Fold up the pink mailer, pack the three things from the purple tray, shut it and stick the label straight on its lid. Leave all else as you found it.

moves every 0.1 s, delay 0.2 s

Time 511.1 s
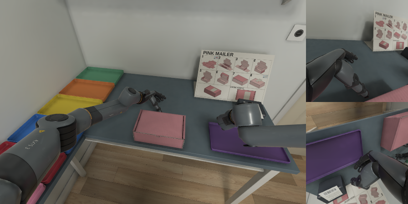C541 R598629363567538563440579516028t517525624i526569625m506569625r485570621e618538271 L513642405570571487482499402096t517511623i529395624m506395625r482395621e436586313 E509541

R523505501497487489500e506507491
R523505501498487490500e505505492
R524505501498487490500e505505493
R523506502497487490500e505506493
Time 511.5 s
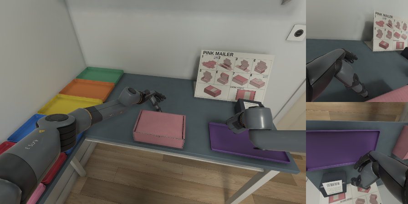C541 R609630365559531574452588501028t517525624i526569625m506569625r485570621e621540267 L513642405570571487482499402096t517511623i529395624m506395625r482395621e436585313 E509541

R523506501497487490500
R522506501497488490500
R521505501497487490500e503503496
R521505501497487490500e504506495
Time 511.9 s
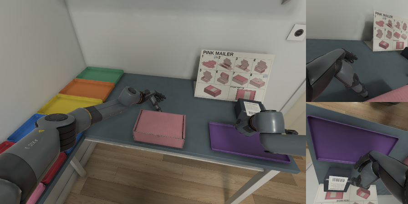C541 R619633366546526585469594488028t517525624i526569625m506569625r485570621e622542264 L513642405570571487482499402096t517511623i529395624m506395625r482395621e436585313 E509541

R520505501497487490500
R519505501497487490500
R517505502498488490500
R510503501499493494500
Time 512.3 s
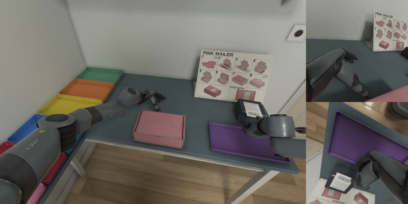C541 R627636367534524591485597480028t517525624i526569625m506569625r485570621e623544263 L513643405570571487482499402096t517511623i529395624m506395625r482395621e436586313 E509541

Re501502498
R500499500500500500500
hold
hold
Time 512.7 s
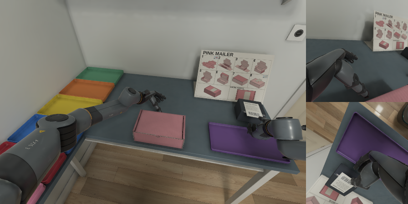C541 R630637368527523593494597478028t517525624i526569625m506569625r485570621e623545263 L513642405570571486482499402096t517511623i529395624m506395625r482395621e436586313 E509541

R501502504
R502503508
R502504511
R502504511
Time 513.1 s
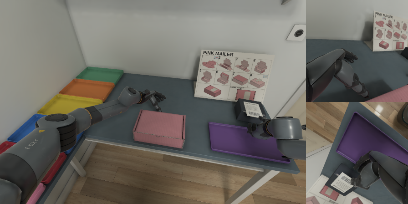C541 R630637369527523593494597477028t517525624i526569625m506569625r485570621e623545264 L513642405570571487482499402096t517511623i529395624m506395625r482395621e436586313 E509541

R504503511
R505502512
R505501512
R503501511
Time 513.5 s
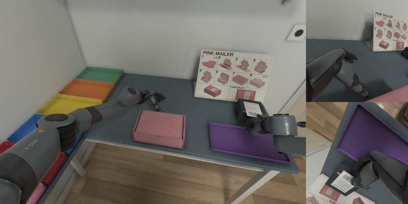C541 R632639374527523593494597477028t517525624i526569625m506569625r485570621e621547269 L513642405570571487482499402096t517511623i529395624m506395625r482395621e436586313 E509541

R503500510
R503499509
R501499505
hold
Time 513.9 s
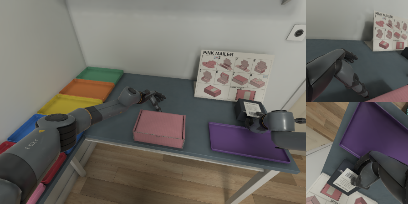C541 R634639379527523593494597478028t517525624i526569625m506569625r485570621e618548273 L513642405570571487482499402096t517511623i529395624m506395625r482395621e436586313 E509541

hold
R500500501t500503500i500498500m500497500r500497500
R501501502t500505500i500495500m500494500r500494500
Rt500505500
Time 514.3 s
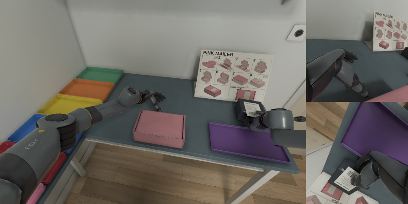C541 R634639380528523593494597478027t517525624i526569625m506569625r485569621e618548273 L513642405570571487482499402096t517511623i529395624m506395625r482395621e436586313 E509541

Rt500504500i500495500m500494500r501494500
Rt500504500i500495500m500494500r501494500
Rt500504500i500495500m500494500r501494500
Rt500504500i500495500m500494500r501494500
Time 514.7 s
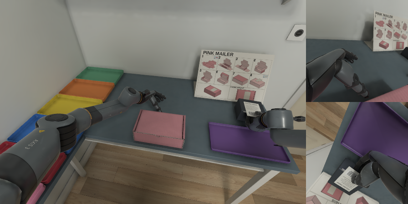C541 R634639380527523593494597477015t517531624i525563625m506561625r486562621e618548273 L513642405570571487482499402096t517511623i529395624m506395625r482395621e436586313 E509541

Rt500504500i500495500m500494500r501494500
Rt500504500i500495500m500494500r501494500
Rt500504500i500495500
Rt500504500i499495500
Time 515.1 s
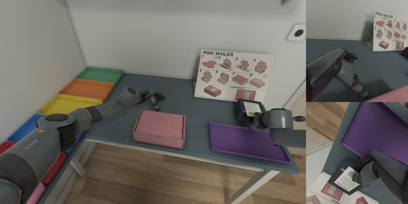C541 R634639380527523593494597477003t517535624i524557625m506554625r487554621e618548273 L513642405570571486482499402096t517511623i529395624m506395625r482395621e436586313 E509541

Rt500505500
Rt500506498i500497498m500497498r500495500
R499498500t501512495i500494497m500495497
R498497498t502517493i499491496m500493497
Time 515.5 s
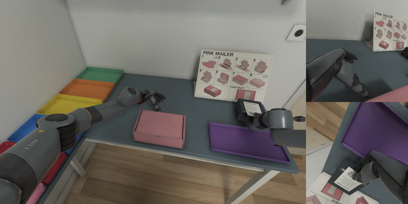C541 R634639380528523593494597477000t517538624i524553625m506552625r487551622e618548273 L513642405570571487482499402096t517511623i529395624m506395625r482395621e436586313 E509541

R498496496
R497494494m500493497e504497493
R498492494i499491496e505497491
R498492494e505496491
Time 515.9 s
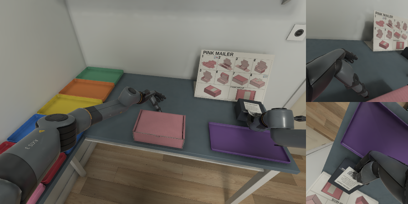C541 R633637379527523593494597477000t517540623i524552624m506551625r487547621e619546272 L513642405570570486482499402096t517511623i529395624m506395625r482395621e436586313 E509541

R499490493e505493490
R498488492e505491490
R498486491e505492488
R497486492e506495487
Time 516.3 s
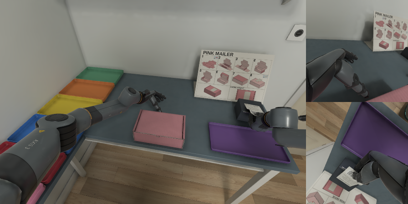C541 R633633376528524593494597477000t517540623i524551624m506551625r487547621e621544267 L513643405570571486482499402096t517511623i529395624m506395625r482395621e436586313 E509541

R498492495e504498491
R500497499e501499497
hold
hold
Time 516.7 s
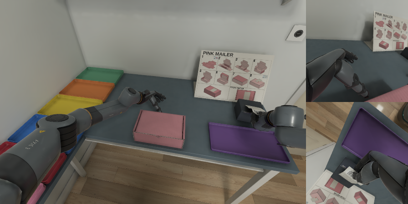C541 R632629374527523593494597477000t517540623i524551624m506551625r487547621e622542264 L513642405570571486482499402096t517511623i529395624m506395625r482395621e436586313 E509541

R492493496
R483486491500499500500
R478484489
R477486489
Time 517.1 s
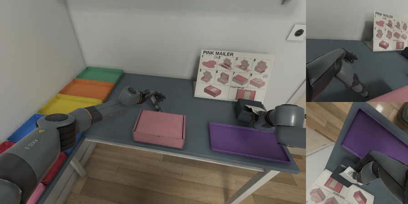C541 R628626372527523593494597477000t517540623i524551624m506551625r487547621e623540262 L513642405570571486482499402096t517511623i529395624m506395625r482395621e436586313 E509541

R474490490
R473495490500499500500
R470496490
R468496490500499500500
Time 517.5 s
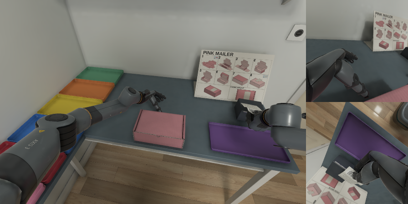C541 R617622367526524594494597477000t517540623i524551624m506551625r487547621e624538258 L513642405570571486482499402096t517511623i529395624m506395625r482395621e436586313 E509541

R466496489
R465496489500499500500
R463497489i499492497m500492496
R461498490500499500500
